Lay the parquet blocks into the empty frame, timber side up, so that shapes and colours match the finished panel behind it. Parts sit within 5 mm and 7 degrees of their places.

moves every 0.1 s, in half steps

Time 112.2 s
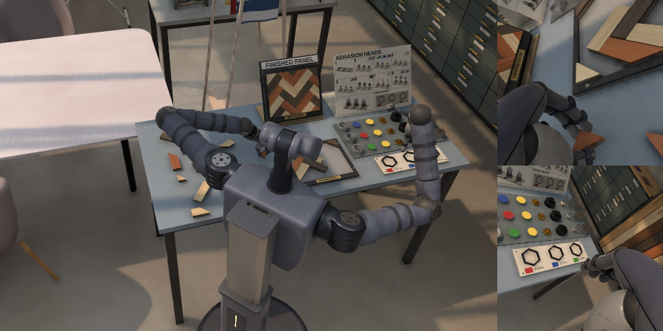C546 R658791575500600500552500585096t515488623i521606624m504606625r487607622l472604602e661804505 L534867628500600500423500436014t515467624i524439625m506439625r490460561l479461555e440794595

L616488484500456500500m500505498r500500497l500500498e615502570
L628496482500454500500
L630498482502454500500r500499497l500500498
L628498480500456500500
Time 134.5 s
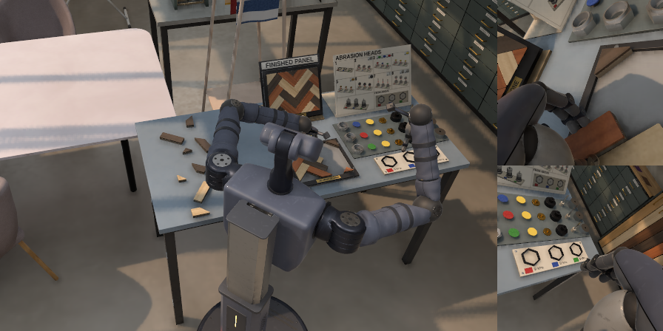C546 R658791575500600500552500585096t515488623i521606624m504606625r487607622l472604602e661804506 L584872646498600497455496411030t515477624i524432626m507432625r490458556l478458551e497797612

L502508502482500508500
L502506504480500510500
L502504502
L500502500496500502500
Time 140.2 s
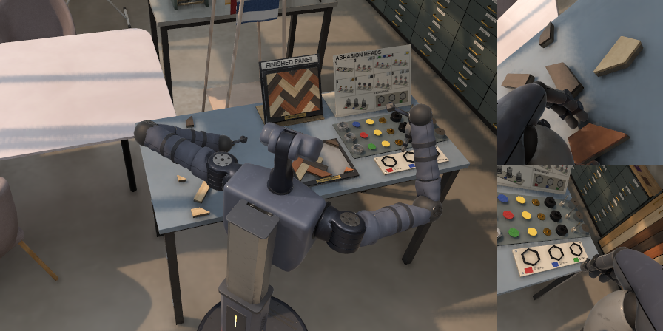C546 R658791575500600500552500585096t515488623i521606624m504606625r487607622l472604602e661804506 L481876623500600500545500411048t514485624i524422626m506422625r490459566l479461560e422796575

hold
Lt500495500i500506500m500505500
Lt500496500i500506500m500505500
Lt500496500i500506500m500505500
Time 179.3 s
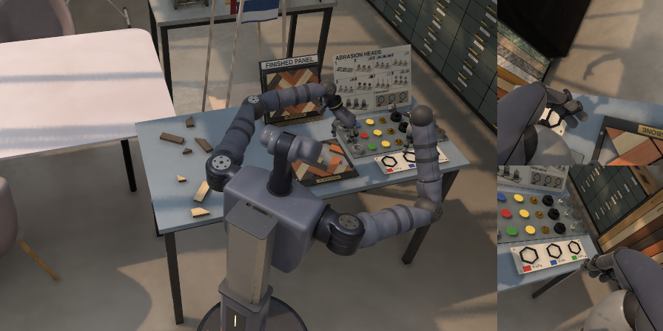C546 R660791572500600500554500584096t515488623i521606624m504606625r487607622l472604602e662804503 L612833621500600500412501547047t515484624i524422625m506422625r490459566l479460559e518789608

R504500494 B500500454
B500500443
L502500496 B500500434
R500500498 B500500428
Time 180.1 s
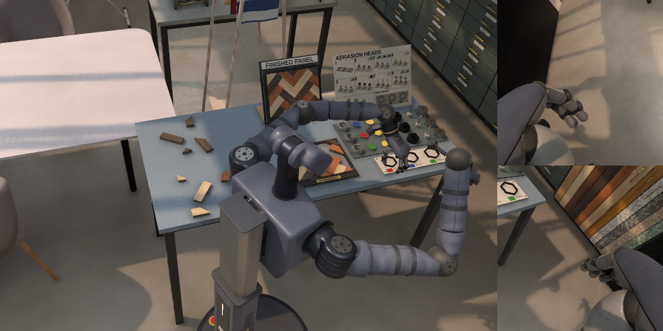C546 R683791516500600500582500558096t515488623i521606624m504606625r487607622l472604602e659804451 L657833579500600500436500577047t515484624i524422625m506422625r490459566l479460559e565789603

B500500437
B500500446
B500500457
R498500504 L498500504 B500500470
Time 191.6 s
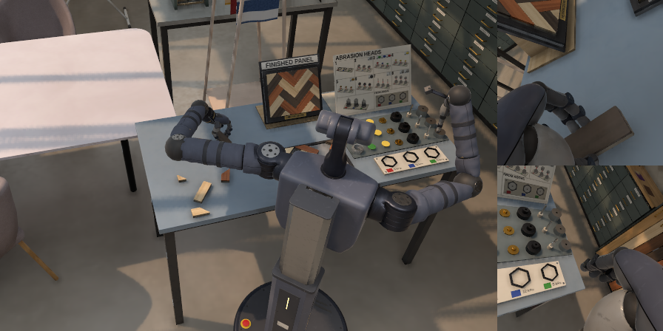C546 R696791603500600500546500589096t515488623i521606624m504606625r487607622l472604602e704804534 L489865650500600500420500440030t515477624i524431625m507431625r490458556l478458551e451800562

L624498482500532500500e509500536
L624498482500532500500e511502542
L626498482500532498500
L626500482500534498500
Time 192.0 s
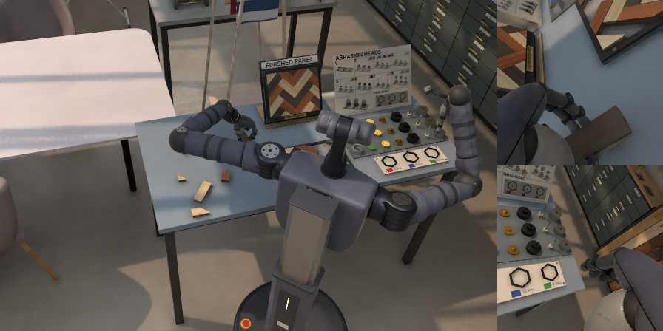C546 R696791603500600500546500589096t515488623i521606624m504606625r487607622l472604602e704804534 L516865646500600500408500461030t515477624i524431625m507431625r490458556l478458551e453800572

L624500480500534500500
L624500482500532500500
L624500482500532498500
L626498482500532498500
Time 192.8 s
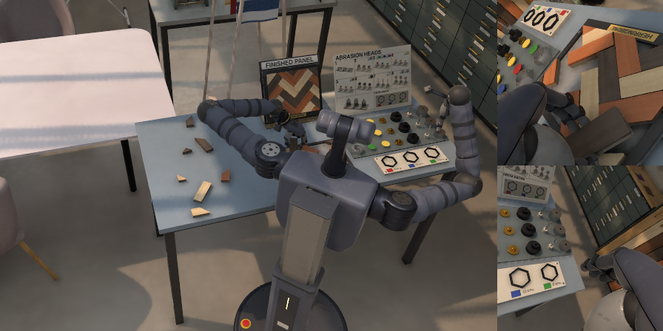C546 R696791603500600500546500589096t515488623i521606624m504606625r487607622l472604602e704804534 L569865639500600500400500509030t515477624i524431625m507431625r490458556l478458551e475795607

L624498482500532498500
L620498482500532500500
L616500482500532500500
L602504483500530498500e597508545
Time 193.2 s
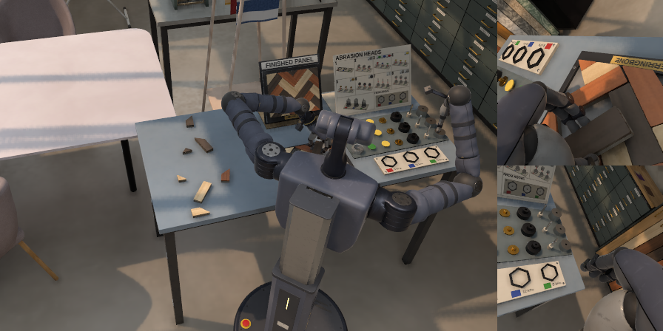C546 R696791603500600500546500589096t515488623i521606624m504606625r487607622l472604602e704804534 L594865636499600499405500532030t515477624i524431625m507431625r490458556l478458551e498796622

L582510487500526498500e584510531
L558516491502522498500e562514519
L534518496502516498500e542514511
L516514498500508500500
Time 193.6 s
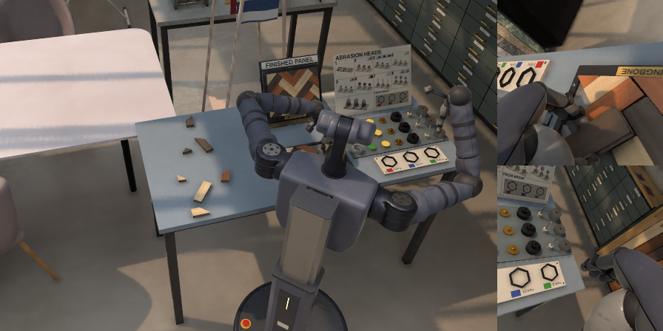C546 R696791603500600500546500589096t515488623i521606624m504606625r487607622l472604602e704804534 L605869634500600500411500545030t515477624i524431625m507431625r490458556l478458551e512798627

hold
hold
hold
hold
L498504498500498500500
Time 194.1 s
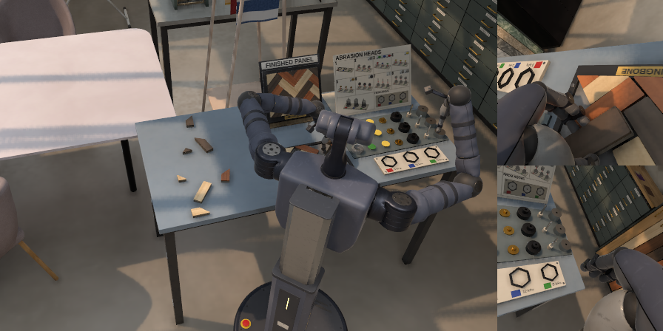C546 R696791603500600500546500589096t515488623i521606624m504606625r487607622l472604602e704804534 L606869634500600500411500546030t515477624i524431625m507431625r490458556l478458551e513798627

L498508498500494500500
L498510500
L498508500500500498500
L500508500498504494500
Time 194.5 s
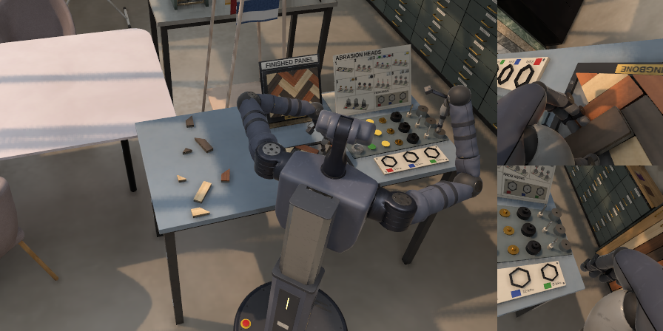C546 R696791603500600500546500589096t515488623i521606624m504606625r487607622l472604602e704804534 L605871634500600500410500544030t515477624i524431625m507431625r490458556l478458551e513799627

L498506500494504488500
L496504502492502484500
L496504502492502482500
L498502502
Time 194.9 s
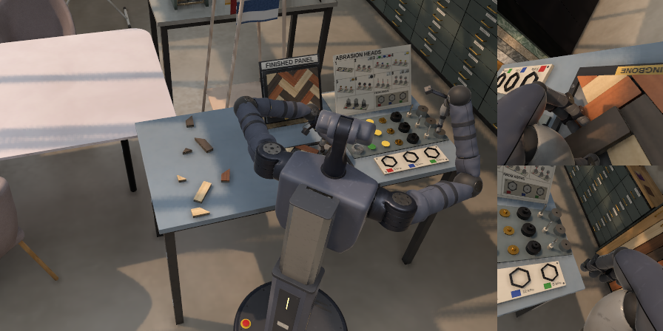C546 R696791603500600500546500589096t515488623i521606624m504606625r487607622l472604602e704804534 L605872634511599495412512545030t515477624i524431625m507431625r490458556l478458551e509805626

L498500500498500496500
hold
Lt502483496m499508498r500499500
Lt502487497i500506498m499506498
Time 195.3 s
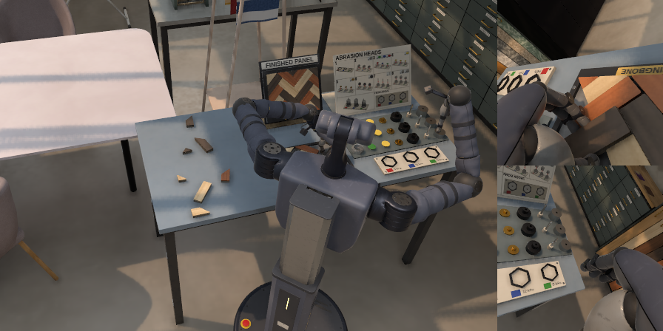C546 R696791603500600500546500589096t515488623i521606624m504606625r487607622l472604602e704804534 L605872634512599494412514545031t515477624i524431625m506431625r490458556l478458551e508806626

L500500500t501496499i500502499m500502499
Lt500501500i500499500m501499500r500501500
Lt499502500i500498500m501498500
Lt499503500i500497500m500497500
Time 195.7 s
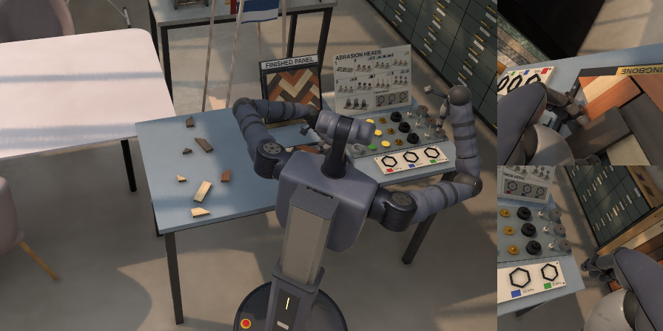C546 R696791603500600500546500589096t515488623i521606624m504606625r487607622l472604602e704804534 L605872634512599494412514545034t516479624i524430625m507430625r490458556l478459551e508806626

Lt500504500i500496500m500496500
Lt500505500i500493500m500493500r500500503l500500503
Lm500494500r500501504l500501503
Lr500501507l501502506
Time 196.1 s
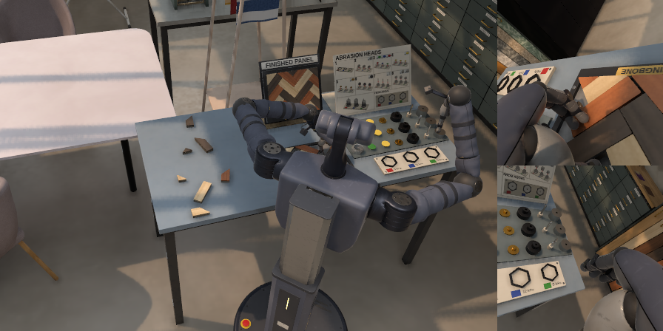C546 R696791603500600500546500589096t515488623i521606624m504606625r487607622l472604602e704804534 L605872634512599494412514545045t515483624i524423625m507423625r490459558l478459553e508806626

Ll500501504
L500498500r500500503l500500503
L502490500504500508500r500500502l500500502
L502480498508500514500r500500502
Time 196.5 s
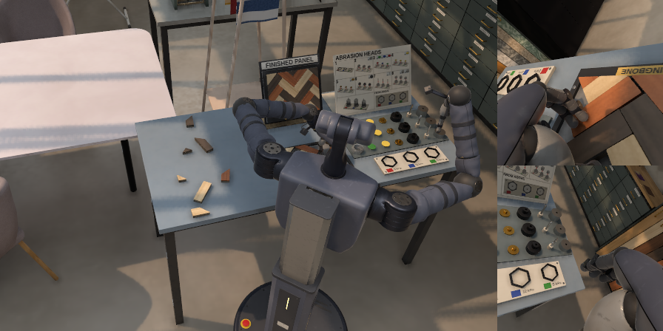C546 R696791603500600500546500589096t515488623i521606624m504606625r487607622l472604602e704804534 L605872634510599495412512545047t515484624i524422625m507422625r490460563l478460557e509805626

L494472494508498516500r500500502
L480470490508494516500r500500502l501500501
L456480487504490510500e462466491
L432492481502488504500e434480479
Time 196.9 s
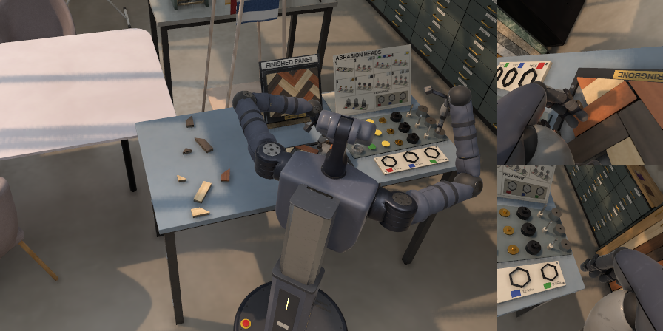C546 R696791603500600500546500589096t515488623i521606624m504606625r487607622l472604602e704804534 L601866632500600500409500542047t515484624i524422625m507422625r490460566l479460559e507797626

L404500473500488500500l500501501e401492461
L384500468500486500500e383496444
L373500464498486500500e377498428
L371500462498486500500
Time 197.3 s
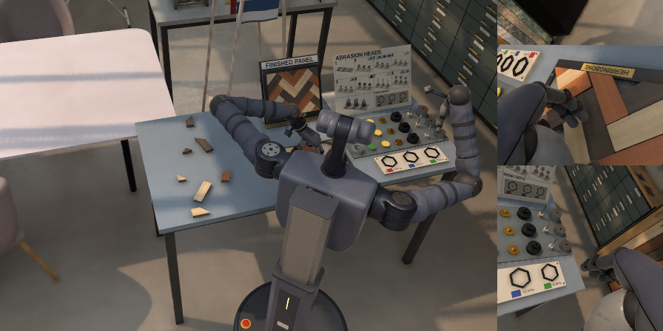C546 R696791603500600500546500589096t515488623i521606624m504606625r487607622l472604602e704804534 L578866626500600500405500533047t515484624i524422625m507422625r490460566l479461560e483796614

L371500462500488500500
L371500462500488502500
L371500462498486502500
L371500462498486502500e422514363
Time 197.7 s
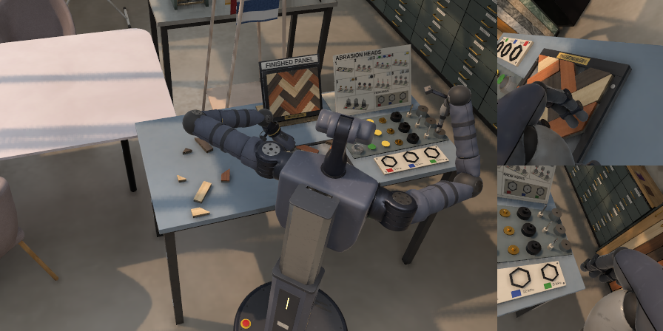C546 R696791603500600500546500589096t515488623i521606624m504606625r487607622l472604602e704804534 L550866618500600501403500523047t515484624i524422625m507422625r490460566l479461560e461797589

L371500464498486500500e434516353
L371500464498486500500e452516353
L371500464500488502500e468508356
L371502464500488502500e484508366
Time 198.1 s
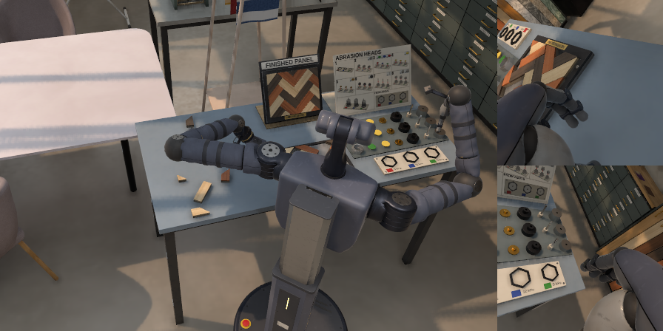C546 R696791603500600500546500589096t515488623i521606624m504606625r487607622l472604602e704804534 L523866609501600501401501513047t515484624i524422625m507422625r490460566l479461560e450800558

L376504466498486502500e494506376
L384508468498486502500
L404514473498488502500
L424520481498490502500
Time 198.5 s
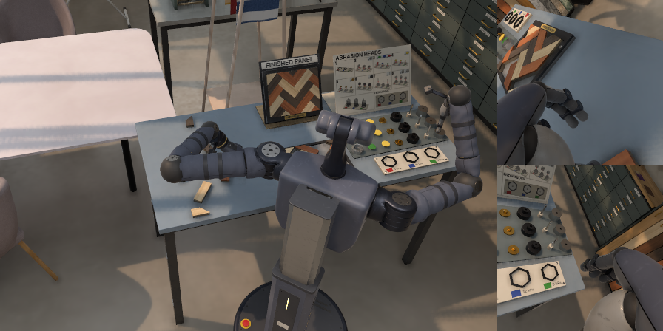C546 R696791603500600500546500589096t515488623i521606624m504606625r487607622l472604602e704804534 L500868602500600500400500503047t515484624i524422625m507422625r490460566l479461560e450801535

L450522489500492500500
L472518492500496500500
L488510496
hold
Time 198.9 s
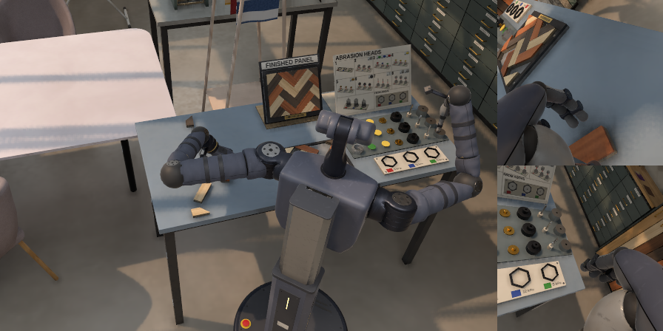C546 R696791603500600500546500589096t515488623i521606624m504606625r487607622l472604602e704804534 L492871600501600500400501499047t515484624i524422625m507422625r490460566l479461560e451801531

hold
hold
L500514500
L498526500500498500500
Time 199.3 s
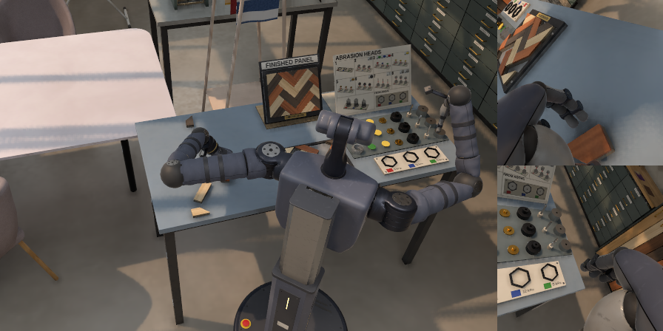C546 R696791603500600500546500589096t515488623i521606624m504606625r487607622l472604602e704804534 L492873600500600500400500499047t515484624i524422625m507422625r490460566l479461560e451801531

L498526500
L500518500
L500508500
hold
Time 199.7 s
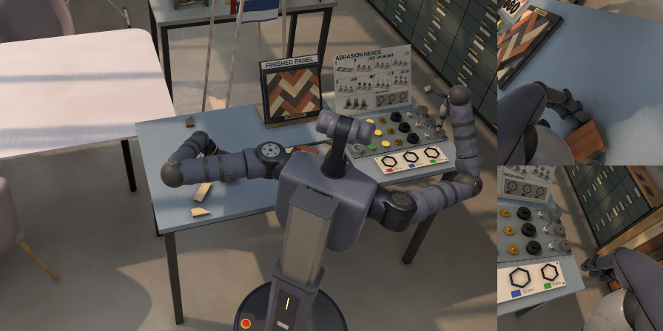C546 R696791603500600500546500589096t515488623i521606624m504606625r487607622l472604602e704804534 L492877600500600500400500498047t515484624i524422625m507422625r490460566l479461560e451802532

hold
Lt500495500i500504500m500505500
hold
L500500500i500504500m500505500
Lt500496500i500504500m500505500
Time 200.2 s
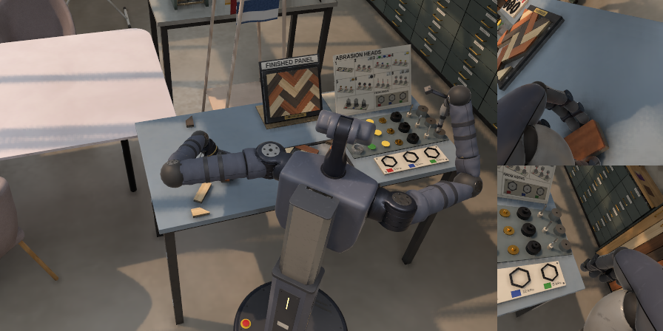C546 R696791603500600500546500589096t515488623i521606624m504606625r487607622l472604602e704804534 L492877600500600500400500498038t515480624i524426625m507427625r490460566l479461560e451802532

Lt500496500i500504500m500505500
Li500504500m500505500
Lt500501500i500504500m499500500
hold
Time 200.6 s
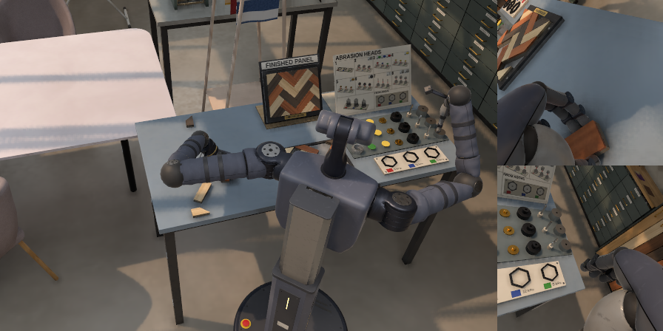C546 R696791603500600500546500589096t515488623i521606624m504606625r487607622l472604602e704804534 L492877600500600500400500498034t515479625i524431625m506430626r490460566l479461560e451802532

L500496500t500496499i499500500m500502499
L500488500t501488498i499502500m500506499r500500498l500499498
L504476502t501482497i499505499m500509498r500500497l501500497
L514464506500504500500t501482496i499508498m500509497
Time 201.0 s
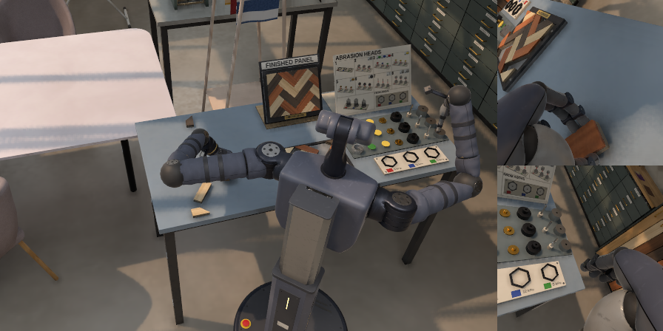C546 R696791603500600500546500589096t515488623i521606624m504606625r487607622l472604602e704804534 L492873601500600500400500498031t516476624i523430625m506431626r490460564l479461558e451801532

L530458514500508500500i499509498m500510497r500500497l501499497
L550460525500510500500m500511496r500500497l501500497e495502540
L575470537500514500500
L597482549500514500500r500500497l500500498
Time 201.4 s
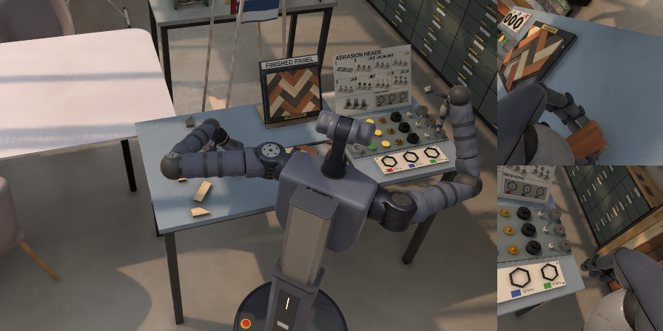C546 R696791603500600500546500589096t515488623i521606624m504606625r487607622l472604602e704804534 L505866607500600500400500507030t516476624i523431625m507431625r490460561l479461555e449801540

L611492552500514500500
L615498554500514500500t500483496m499510497r500499497l500500498
L617500556500514500500
L617500556500514498500i500508498r500499498l500499498
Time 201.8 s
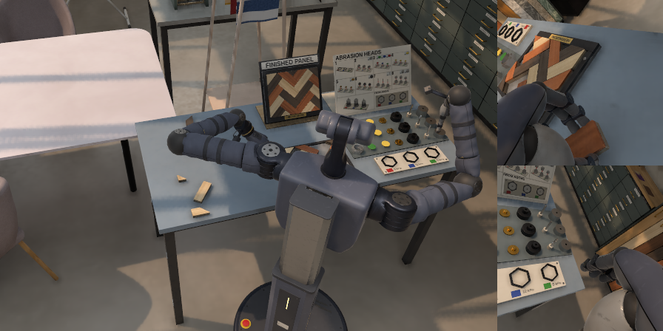C546 R696791603500600500546500589096t515488623i521606624m504606625r487607622l472604602e704804534 L529865619499600500402500518030t515476624i523431625m506431626r490459558l479461553e452799568

L617500556500514498500
L617500556502514498500
L617500556502514500500r499499499l500499499
Re500502500 L615500556502514500500e590486615
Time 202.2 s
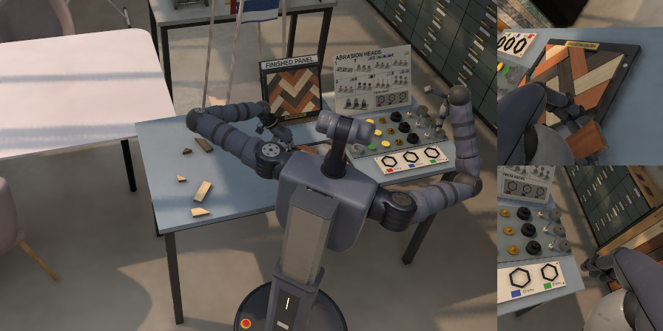C546 R696791603500600500546500589096t515488623i521606624m504606625r487607622l472604602e704804534 L554865631499600499404500528030t515477624i524431625m506431626r490458557l478459551e466797597

L615500558502512498500e599484605
L615498558502512498500r500498499l500499500
L613500554500514500500
L609500552502514500500
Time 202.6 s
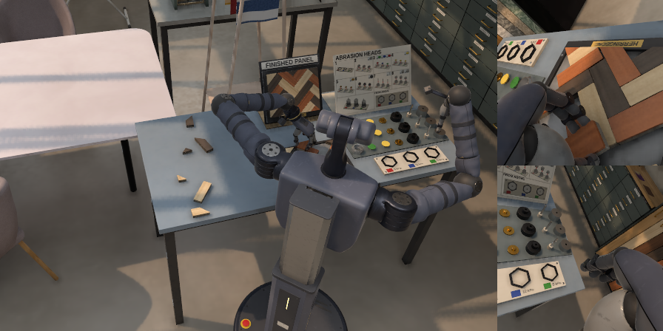C546 R696791603500600500546500589096t515488623i521606624m504606625r487607622l472604602e704804534 L578865643499600499407500538030t515477624i524431625m506431626r490457556l478458551e488795617

L595504547502514498500
L577512537502512498500e587510537
L552518527502510500500
L532516516502506500500
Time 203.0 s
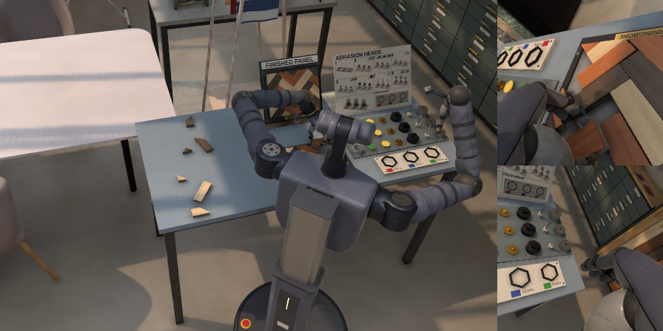C546 R696791603500600500546500589096t515488623i521606624m504606625r487607622l472604602e704804534 L593868650500600500411500545030t515477624i524431625m506431626r490457556l478458551e507797626

L514514508
Lt502482495
hold
hold
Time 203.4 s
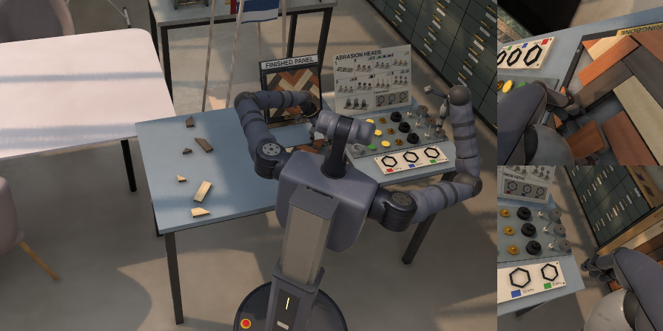C546 R696791603500600500546500589096t515488623i521606624m504606625r487607622l472604602e704804534 L594869651500600500411500546030t516476624i524431625m506431626r490457556l478458551e510799626

hold
hold
L502504502500502500500
L502508502500504500500
L502508502500504500500
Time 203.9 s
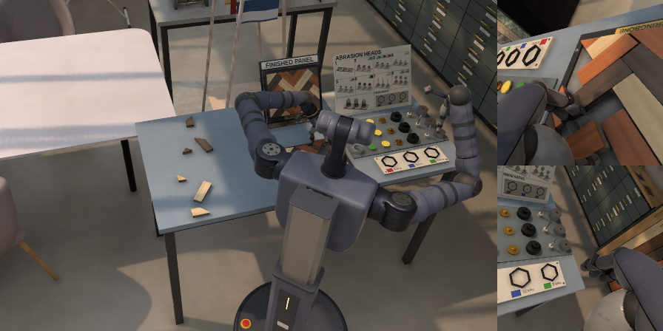C546 R696791603500600500546500589096t515488623i521606624m504606625r487607622l472604602e704804534 L595870651500600500412500547030t516476624i524431625m506431626r490457556l478458551e510799627

L502508500
L500510498
L498512496
L498514498
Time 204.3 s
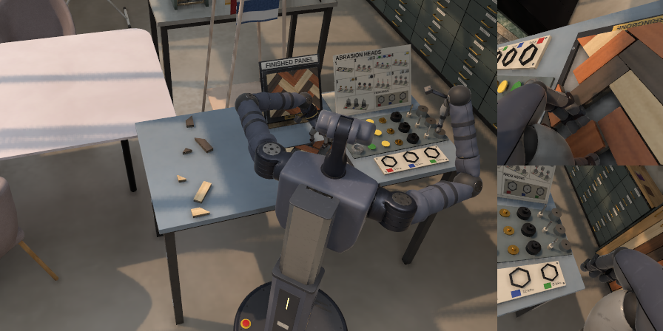C546 R696791603500600500546500589096t515488623i521606624m504606625r487607622l472604602e704804534 L595873651500600500412500547030t516476624i524431625m506431626r490457556l478458551e511801627

L498514498
L500510500
hold
hold
hold
